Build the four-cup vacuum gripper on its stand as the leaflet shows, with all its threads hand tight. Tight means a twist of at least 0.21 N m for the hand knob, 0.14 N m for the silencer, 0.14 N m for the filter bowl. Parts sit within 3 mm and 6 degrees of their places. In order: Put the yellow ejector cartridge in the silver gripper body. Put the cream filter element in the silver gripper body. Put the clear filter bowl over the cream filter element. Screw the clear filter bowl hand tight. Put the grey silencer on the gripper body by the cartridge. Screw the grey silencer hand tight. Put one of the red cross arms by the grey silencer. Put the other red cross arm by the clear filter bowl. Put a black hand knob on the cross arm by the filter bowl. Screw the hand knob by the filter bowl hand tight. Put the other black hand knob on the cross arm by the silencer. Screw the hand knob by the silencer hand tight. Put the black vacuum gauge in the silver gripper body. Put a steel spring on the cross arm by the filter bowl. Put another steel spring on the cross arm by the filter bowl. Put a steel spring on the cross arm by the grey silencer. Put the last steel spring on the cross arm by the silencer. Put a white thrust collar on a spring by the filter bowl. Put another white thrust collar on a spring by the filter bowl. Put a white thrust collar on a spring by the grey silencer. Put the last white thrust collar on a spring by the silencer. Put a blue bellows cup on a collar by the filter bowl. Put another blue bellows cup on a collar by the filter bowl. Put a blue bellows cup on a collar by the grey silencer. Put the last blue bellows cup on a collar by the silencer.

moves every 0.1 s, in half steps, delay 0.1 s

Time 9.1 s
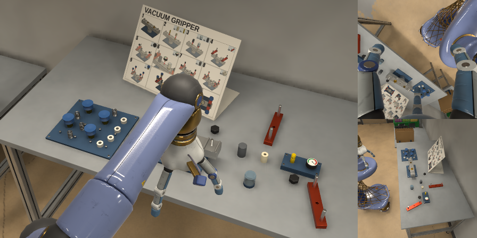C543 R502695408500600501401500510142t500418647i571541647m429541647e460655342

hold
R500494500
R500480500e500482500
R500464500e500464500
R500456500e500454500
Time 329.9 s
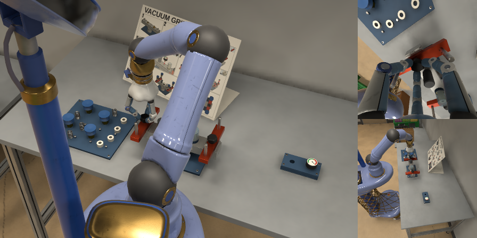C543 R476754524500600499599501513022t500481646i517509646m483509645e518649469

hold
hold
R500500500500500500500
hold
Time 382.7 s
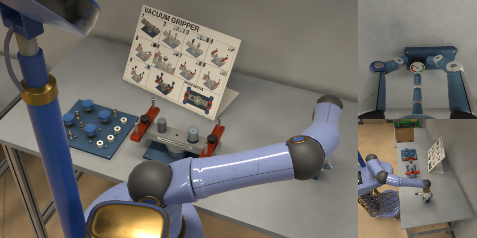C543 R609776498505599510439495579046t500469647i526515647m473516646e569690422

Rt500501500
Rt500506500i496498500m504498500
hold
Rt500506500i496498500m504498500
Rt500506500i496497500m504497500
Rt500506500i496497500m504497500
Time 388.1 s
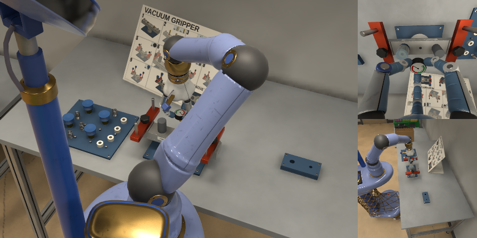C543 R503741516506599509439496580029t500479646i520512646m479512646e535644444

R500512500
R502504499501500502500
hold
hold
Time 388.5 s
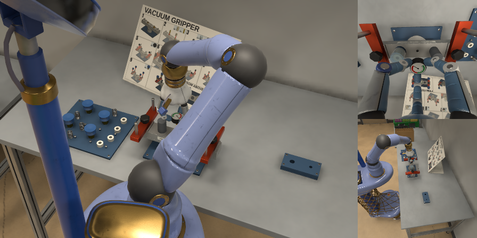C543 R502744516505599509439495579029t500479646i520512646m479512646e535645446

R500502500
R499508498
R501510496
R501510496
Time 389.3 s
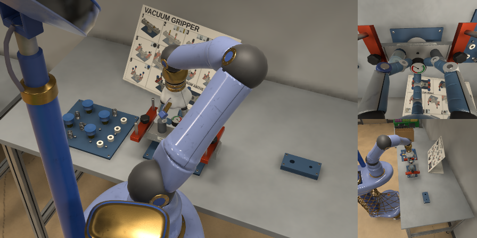C543 R502748515504599510439495579029t500479646i520512646m479512646e536646447

R500510500
R500510500
R500512500
R500512500
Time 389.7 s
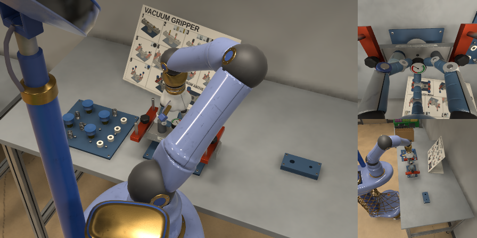C543 R502750515504599509439495579029t500479646i520512646m479512646e536647448

R500510500
R501510502
R501510502
R500508500
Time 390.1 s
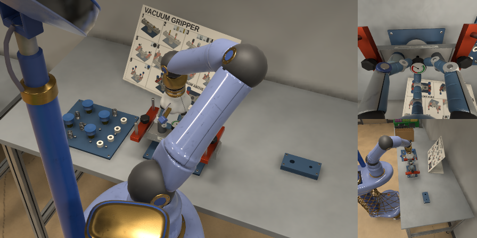C543 R502752515504599510439495579029t500479646i520512646m479512646e536648449

R499506498
R499504498i482492491
R500504500
R500506500
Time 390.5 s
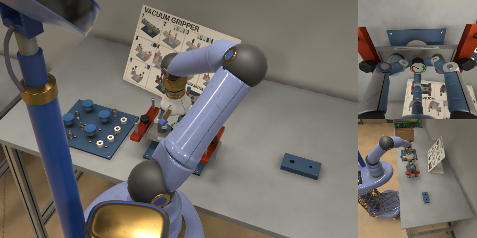C543 R502754515504599510439495579029t500479646i520512646m479512646e536648450

hold
R500504500
R500504500
R500504500
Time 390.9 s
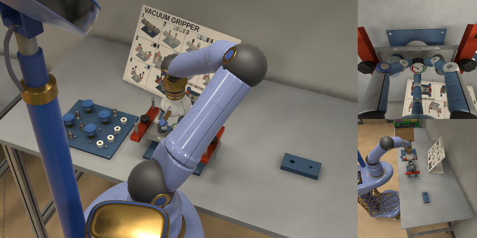C543 R502755515504599510439495579029t500479646i520512646m479512646e536649451

R500504500
R499506498
R499506498
R500506500
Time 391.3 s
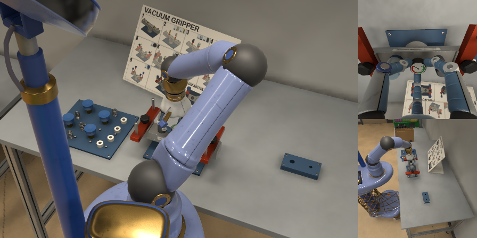C543 R502756515504599510439495579029t500479646i520512646m479512646e537649451

R500506500
R500506500
R500504500
R500504500
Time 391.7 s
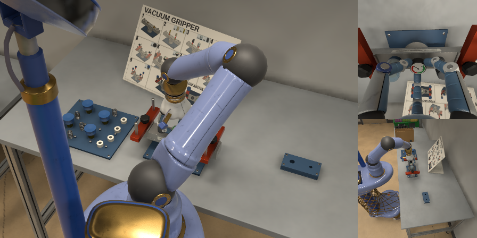C543 R502758515504599510439495579029t500479646i520512646m479512646e537650452

R500506500
R500506500
R500498500t500511495i484491492m517493492
hold
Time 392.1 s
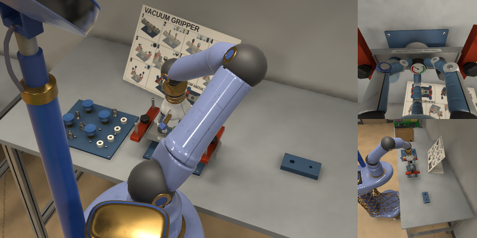C543 R502758515504599510439495579029t500479646i520512646m479512646e537650452

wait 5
R498500501
R500502500
hold
R499502498
R499504498
hold
R498506501
R500500500
hold
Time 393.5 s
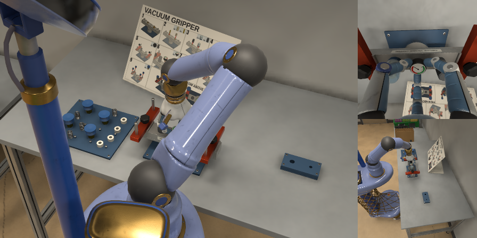C543 R502758515504599510439495579029t500479646i520512645m479513646e537650453

hold
hold
hold
hold
R498500501
R498498501
hold
R498496499
hold
hold
R499498498
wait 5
Rt500506498i491495496m510496496
Rt500501500i499499500m501500500
Rt500499500i501500500m499500500
R498500501t500498500i501501500m499501500
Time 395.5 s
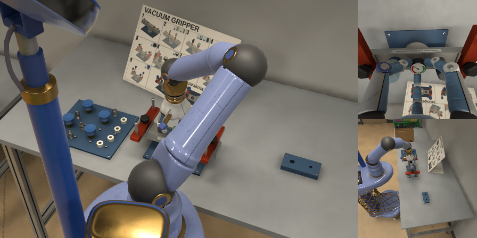C543 R502758515504599510439495579031t500479646i520513646m477513646e537650452

Ri502501500m499501500
Rt500498500i502501500m499501500
Rt500498500
hold
Rt500497500
Ri501500500
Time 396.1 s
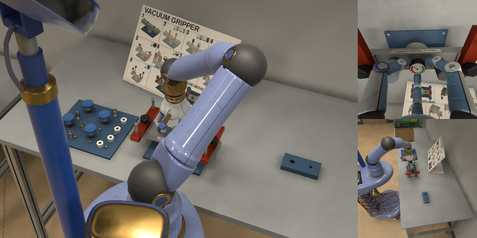C543 R501758515504599510439495579038t500474646i523514646m475514646e537650452

R500498500t500497500
R499494498i501500500
R499490498
R499486498i501500500
R499482498
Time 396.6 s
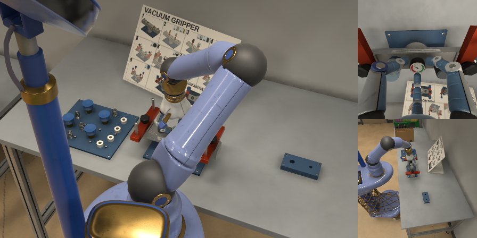C543 R501757515504599510439495579040t500472646i524514646m475514647e536649452

R499474498
R499466496
R499460496
R498466494
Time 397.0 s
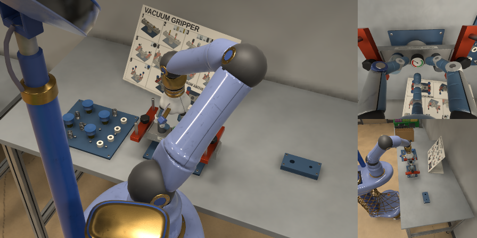C543 R501751514504599510439495579040t500472646i524514646m475514647e536647448

R499482496
R500494500
hold
hold
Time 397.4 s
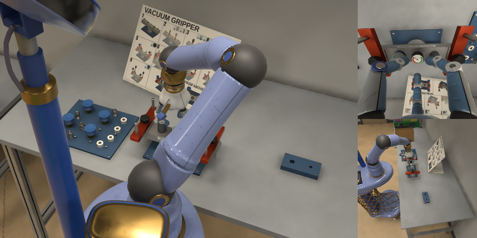C543 R501747514504599510439495579040t500472646i524514646m475514647e535645446

R500496500t500501500i499499500m502499500
R501488504496500501500t500505499i495497499m506496498
R502476506494500502500t500504500i497498500m504498500
R502466508493500504500t500501500m502499500
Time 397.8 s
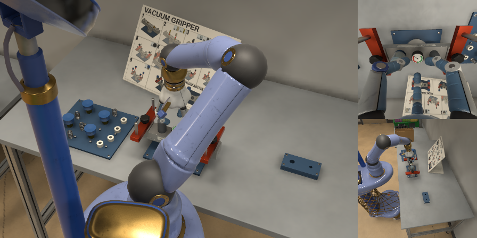C543 R501745514504600508439496579035t500474646i522513646m478513646e535645446

R503462510491500505500t500505499i494496498m506496498
R503464510489500503500t500504501i497499501m503498501
R502474508490500503500t500503499i497498499m503498499
R501482504t500507498i492495497m508495497
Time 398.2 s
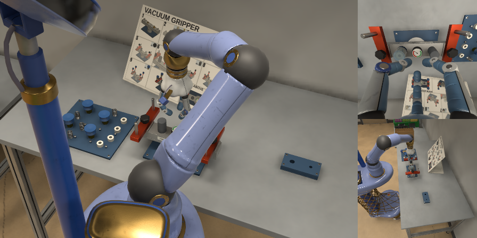C543 R501738516501600501439500580025t500479646i518510646m482510646e536646446

Rt500501500i499500500m501500500
Rt500505499i495497498m505497498
Rt500497502i504503503m496503503
hold
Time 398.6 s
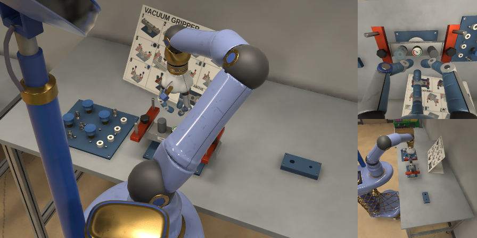C543 R502736516501600500439500580017t500483645i514508644m486508644e536647446

hold
B501507505
Ri501500500 B503518514
Rm499500500 B506530523
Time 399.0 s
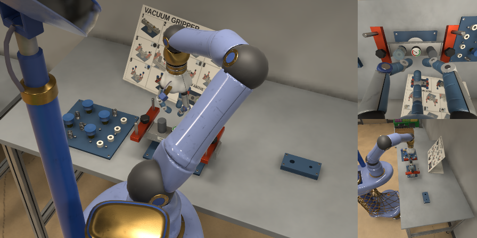C543 R499736516500600500439500579024t500480647i518511647m483510647e535647447

B508540531
B508548537
B509554541
B509556543
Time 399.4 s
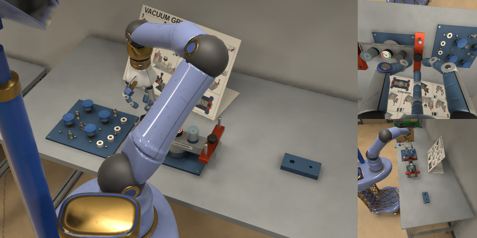C543 R470737523501600500431500573025t500479647i518510647m482510647e516647456

B509556542
B509550538
B508542532
B506532525
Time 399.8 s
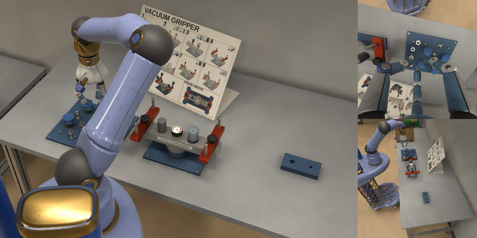C543 R435736526501600500423500564025t500479647i518510647m482510647e487647465

B504521516
hold
hold
hold
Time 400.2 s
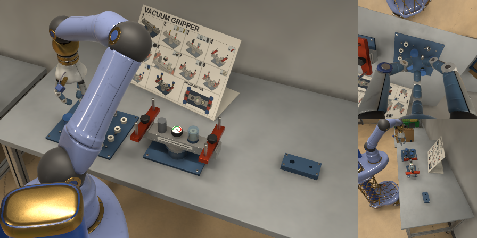C543 R423737526501600500421500561025t500479647i518510647m482510647e475647468

hold
hold
hold
hold
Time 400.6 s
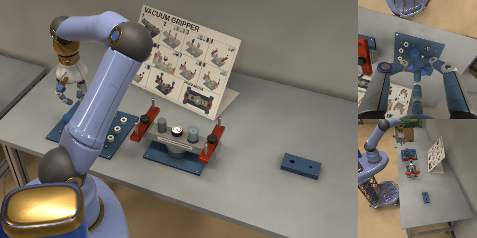C543 R424737526501600500421500561025t500479647i518510647m482510647e475647468

hold
R498504501500502500500
R495508504500504500500
R488518508500506500500
R482526510500510500500
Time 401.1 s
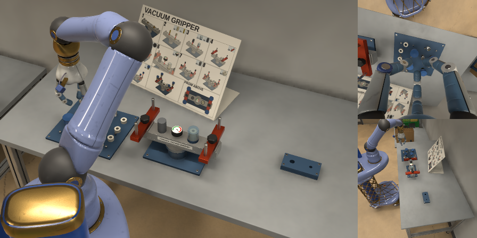C543 R423738527501600500422500563025t500479647i518510647m482510647e475647469

R474536512500514500500
R469546514500518500500i499500500m501500500
R463554517500520500500
R465558517502522499500
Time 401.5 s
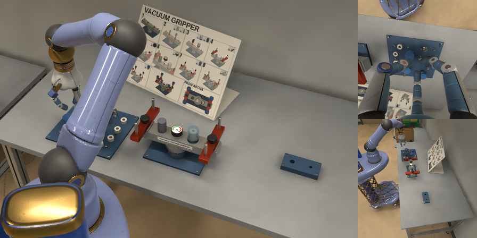C543 R418746529501600500430501571025t500479647i518510647m482510647e471649476

R471564513502522499500
R476566511502522501500t500501500
R484564509501516502500
R491560505500510500500
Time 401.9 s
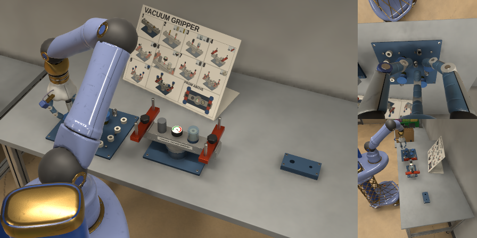C543 R412760532501600500442500581024t500480647i517510647m483510647e465655486

R498550501
R500538500
R500526500
R502518499
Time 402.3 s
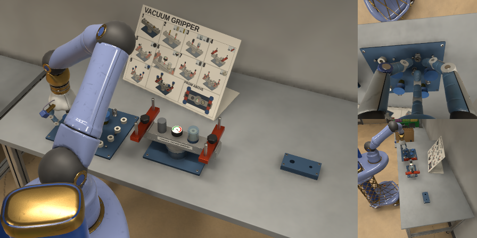C543 R411770533501600500444501583024t500480647i517510647m483510647e463660491

R502508499
R500502500
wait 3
R500502500
R501506502
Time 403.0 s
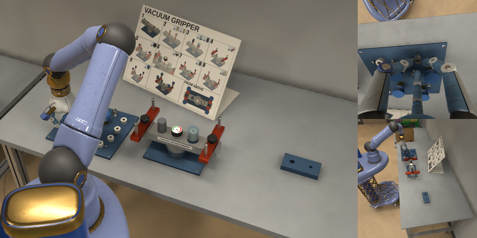C543 R411772533501600500444501583024t500480647i517510647m483510647e463661492

R499508502
R500510500
R499512498
R499512498e508514506
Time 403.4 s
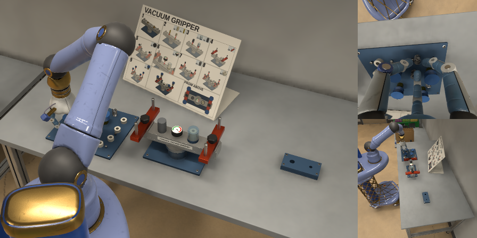C543 R411774533501600500444501583024t500480647i517510647m483510647e463662493

R499512498e511516507
R500512500e508514506
R500512500e504512507
R498512501e504510505
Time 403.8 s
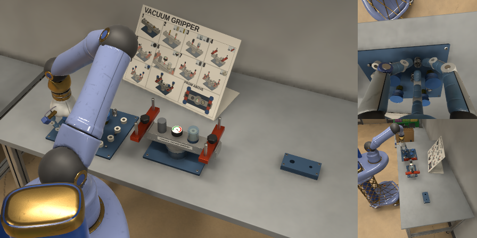C543 R411776533501600500444501583024t500480647i517510647m483510647e464665495

R500510500e503508503
R500508500
R500504500
R500502500
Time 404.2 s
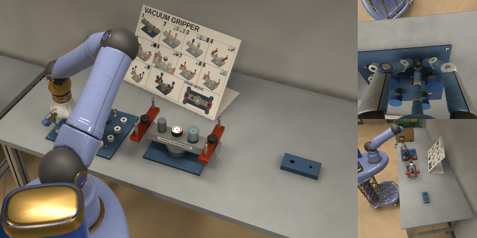C543 R411779533501600500444501583024t500480647i517510647m483510647e465667496

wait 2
Rt500502500i499499500m502499500
Rt500505500i496497500m505497500
Rt500505500
Rt500505500i495497500m505497500
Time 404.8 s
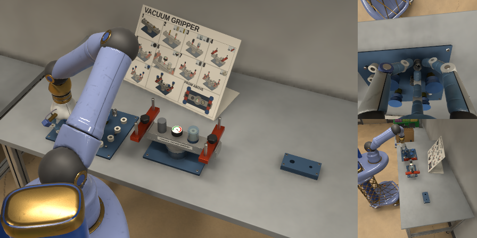C543 R411779533501600500444501583020t500482647i516510647m484509647e465667496

Rt500505500i495497500m505497500
Rt500502499i497499499m503498499
Rt500505497i493496496m507496496
Rt500508495i489494493m511493493
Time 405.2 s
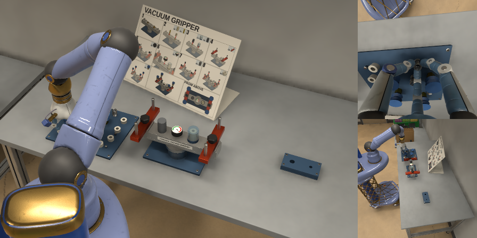C543 R411779533501600500444501583014t500486648i514508648m487508648e465667496

Rt500509495i489493493m512493493
hold
Rm511494494
hold
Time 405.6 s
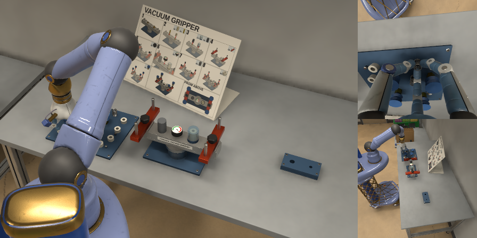C543 R411779533501600500444501583012t500486646i513507646m488507647e465667496

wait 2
R500492500
R498484501
R499470498
R502454499
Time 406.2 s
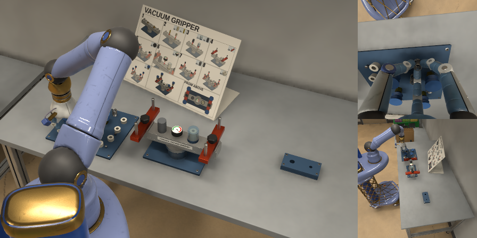C543 R411777533501600500444501583012t500486646i513507646m488507647e465667495

R510436497500498500500
R515424493500496500500
R530416489500492500500
R543414483500488500500
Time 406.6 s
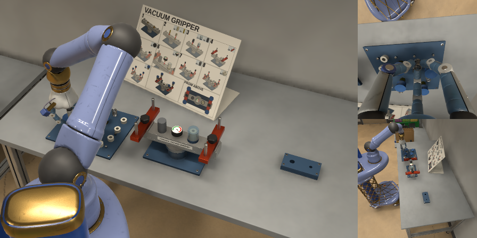C543 R413765532501600500443500582012t500486646i513507646m488507647e467660489

R556418479498486501500
R562426477498486501500
R569436473498486501500
R574444469498486499500
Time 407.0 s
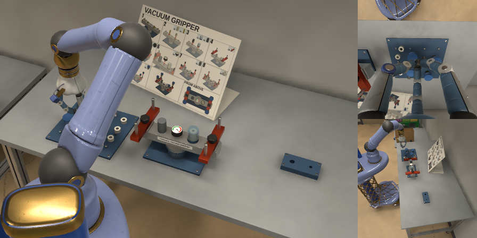C543 R423748528500600501436500576012t500486646i513507646m488507647e475651474

R581454469499486498500
R587464470499486498500
R591476468498486501500
R590486466498486501500
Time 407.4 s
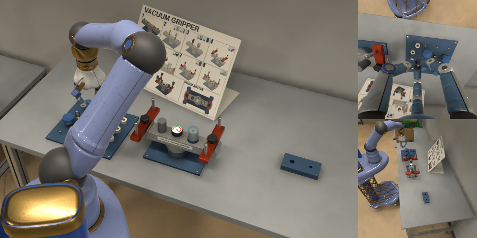C543 R440738522501600501428500569012t500486646i513507646m488507647e484647457

R594492465498488499500
R594496465499488498500e541520435
R596498465499486498500
R596498465499486498500
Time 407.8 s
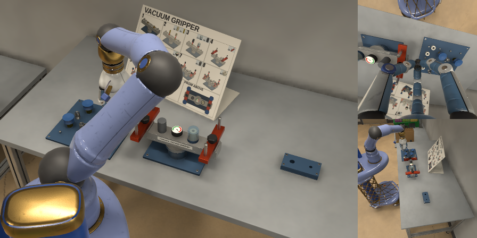C543 R459735515500600501422500562012t500486646i513507646m488507647e493650442

R594496465498486499500
R593498463498486499500
R593500463499486498500e524530442
R593502463499488498500
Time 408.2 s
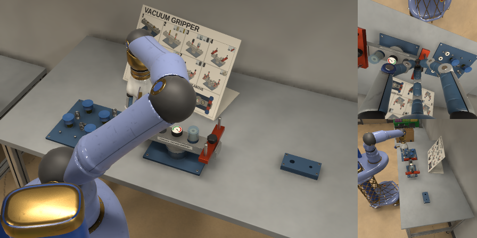C543 R479735507500600500415500553012t500486646i513507646m488507647e499655428

R594502465499488498500
R594502465499486498500
R592502466499486498500
R594502465499488498500
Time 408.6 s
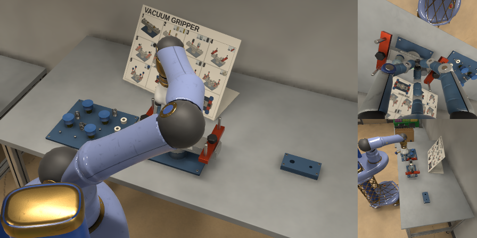C543 R498735499500600501411500545012t500486646i513507646m488507647e503662417

R588504467499492498500e512530469
R581508469
R562512477
R543516485499500498500
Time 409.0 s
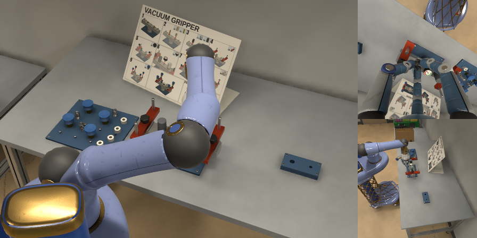C543 R517736492500600501408500539012t500486646i513507646m488507647e505668410

R523516493
R508514498
R500508500
R498504501
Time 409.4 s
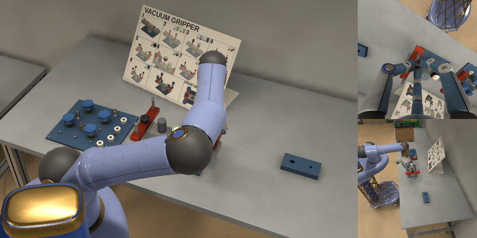C543 R523739490500600501408500539012t500486646i513507646m488507647e506670409

Rt500507497m511494493
hold
hold
R499500502
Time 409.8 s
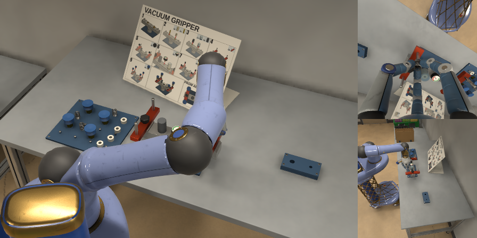C543 R523740490501600501408500539011t500486646i513507646m489507646e506670409

R497502503
R497506503
R498510501
R500512500
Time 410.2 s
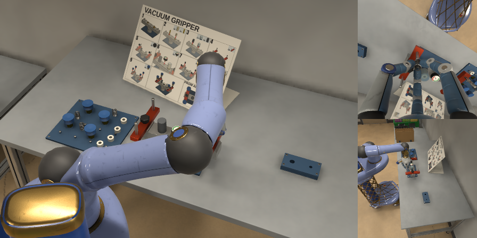C543 R522740491501600501408500539011t500486646i513507646m489506646e507670409

R500510500
R500510500
R500510500m510495495
R500510500
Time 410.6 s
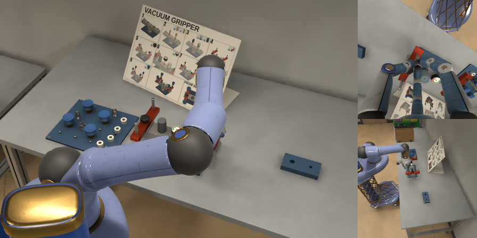C543 R522743491501600501408500539011t500486646i513507646m489506646e507671410

R498510501
R498510501
R500510500
R500510500
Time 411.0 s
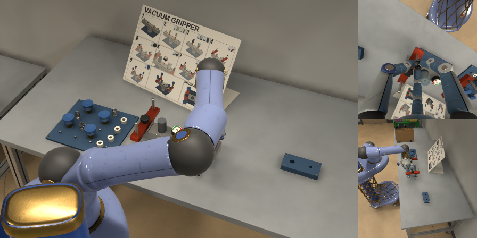C543 R522745491501600501408501539012t500486646i513507646m489507646e508672410

R498510501
R500510500
R500510500
R500510500
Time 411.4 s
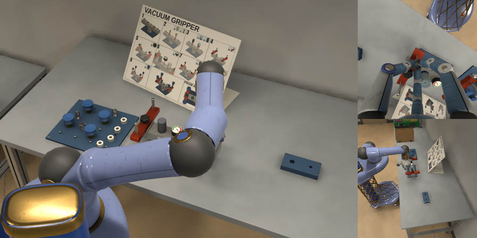C543 R522747491501600501408500539012t500486646i513507646m489507646e508673410

R498510501
R498510501
R500510500
R500510500
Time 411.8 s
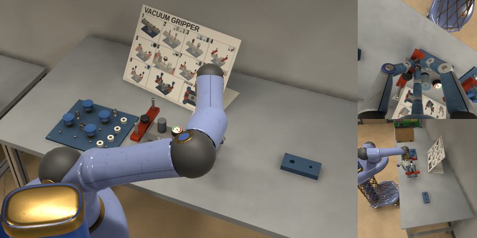C543 R522750491501600501408501539012t500486646i513506646m489507646e508674410

R500510500
R500510500
R500510500
R500508500t501508496i488495494m509494495
